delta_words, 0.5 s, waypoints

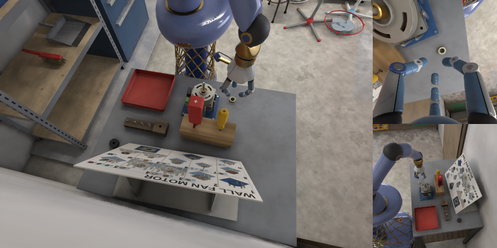R 148 585 412, -1 100 0, 91 1 42, 35, tips 0 -26 147, 22 13 146, -22 13 147. Base. Camera 688, -4 90 43, 100 5 0

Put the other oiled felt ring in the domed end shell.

R right 11 down 65 away 24 ccw 2 open 1t500500499i500500500m500500499
